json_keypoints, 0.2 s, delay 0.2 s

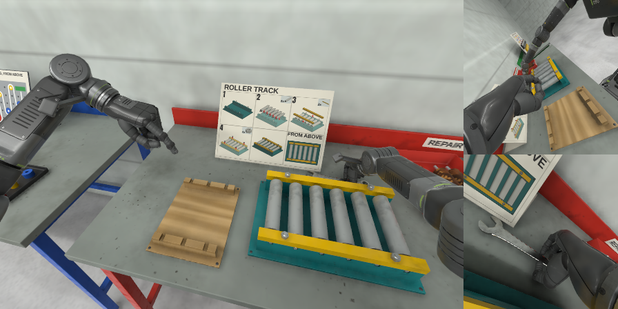R 732 -274 -10, 0 0 -100, 100 -7 0, 7, tips 18 30 106, 18 61 108, 6 44 64, -10 41 58, -22 41 52. L 474 290 254, 0 -26 -97, 0 97 -26, 0, tips 32 -78 95, 28 -109 121, 5 -40 64, -10 -38 59, -22 -37 55. Base. Camera 106 19 571, 76 16 -63, 20 -98 -1
{"right": {"points": [731.9, -274.6, 109.7, 718.1, -273.3, -10.3, 745.5, -275.1, -10.3], "thumb": [17.9, 30.4, 106.3], "index": [18.3, 61.2, 108.0], "middle": [6.3, 44.5, 64.1], "ring": [-10.1, 40.8, 57.6], "little": [-21.6, 40.8, 52.0]}, "left": {"points": [474.1, 321.1, 370.0, 474.0, 299.5, 251.6, 474.1, 280.1, 256.8], "thumb": [32.4, -78.2, 94.7], "index": [28.4, -109.4, 121.4], "middle": [5.4, -40.3, 63.9], "ring": [-9.9, -37.8, 58.9], "little": [-21.9, -37.2, 54.7]}, "base": [0.0, 0.0, 0.000]}

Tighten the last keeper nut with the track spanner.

{"right": {"points": [732.2, -274.6, 109.3, 714.1, -273.0, -10.7, 750.1, -275.4, -10.7], "thumb": [16.9, 24.4, 106.4], "index": [17.3, 68.3, 107.9], "middle": [6.3, 43.2, 71.6], "ring": [-10.1, 39.8, 61.8], "little": [-21.6, 39.8, 56.0]}, "left": {"points": [474.1, 321.2, 370.0, 474.0, 299.6, 251.6, 474.0, 280.3, 256.8], "thumb": [32.3, -78.0, 94.3], "index": [28.3, -109.0, 121.5], "middle": [5.4, -40.3, 64.0], "ring": [-9.7, -37.2, 58.4], "little": [-21.5, -37.3, 55.0]}}
